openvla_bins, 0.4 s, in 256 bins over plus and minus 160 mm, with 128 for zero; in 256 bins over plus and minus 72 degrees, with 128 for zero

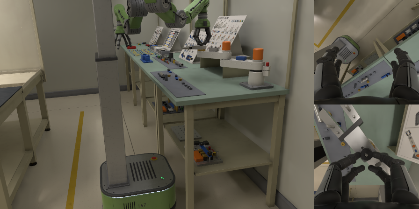R 290 -396 1775, 4 95 30, 98 -10 18, 25, tips 18 -20 147, 18 21 147, -18 11 144, -18 -12 144. L -257 -434 2064, 5 95 30, 52 -28 81, 126, tips 18 74 147, 18 -74 147, -18 -74 147, -18 74 147. Base. Camera 1196, -4 -95 -30

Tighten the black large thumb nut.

133 127 131 127 87 115 63 128 123 128 128 133 128 128 131 128 128 125 128 128 128 128 128 128 128 255 128 128 128 128 128 128 128 128 128 128 128 128 128 128 128
